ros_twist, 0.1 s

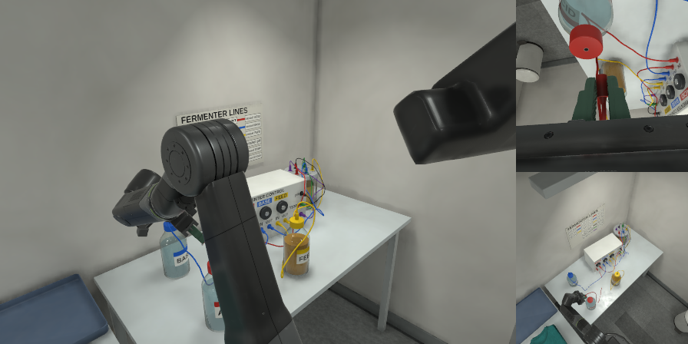R 543 -148 1067, -8 -56 -83, 99 -15 0, 12. Base. Camera -147 254 1537, 69 -64 -33, -68 -73 -3

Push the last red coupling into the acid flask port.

twist: {linear: {x: -0.058, y: -0.056, z: -0.065}, angular: {x: -0.43, y: 0.00, z: 0.14}}
gripper: {position: 0.000}
cmd_vel: {linear: {x: 0.000, y: 0.000}, angular: {z: 0.00}}
